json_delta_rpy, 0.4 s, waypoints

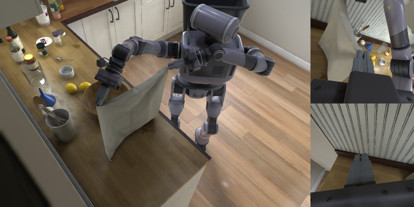R 643 -513 461, 77 -35 -53, -39 -92 5, 2. L 414 -238 460, 24 -94 -26, -85 -33 42, 2. Camera 1218 -272 1193, -62 -2 -78, -7 100 2

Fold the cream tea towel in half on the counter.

{"right": {"position": {"x": 35.1, "y": 35.9, "z": -13.1}, "rotation": {"roll": 2.0, "pitch": -4.4, "yaw": 2.2}, "grip": 0.04}, "left": {"position": {"x": 34.6, "y": 34.6, "z": -11.1}, "rotation": {"roll": 8.9, "pitch": 2.1, "yaw": 6.5}, "grip": 0.00}}
